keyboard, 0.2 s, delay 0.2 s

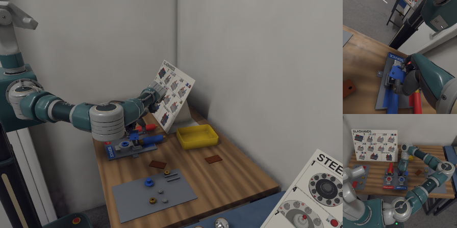R -168 569 893, 0 100 0, -99 0 -11, 21, tips 17 22 107, 18 70 109, 6 45 63, -10 43 56, -22 42 51. Base. Camera 1530, 0 46 89, 100 1 0

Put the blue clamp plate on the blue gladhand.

> a1 f2 q1 x15
